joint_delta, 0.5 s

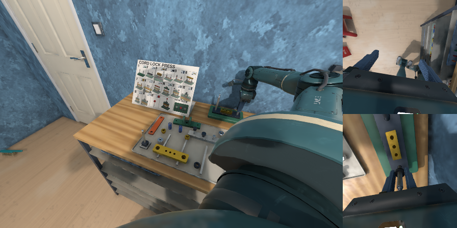R joints 46 94 -62 55 102 -78 -66, 268 -744 897, 0 0 -100, 44 -90 1, 25. L joints 97 75 -78 129 94 -99 63, 365 301 1036, 17 3 -98, 17 -99 0, 110. Torso joints 377. Base. Head -42 38. Camera 93 -58 1318, 58 -53 -62, -67 -74 0

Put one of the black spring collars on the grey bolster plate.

R500500500500500500500515 B500500500 E500500
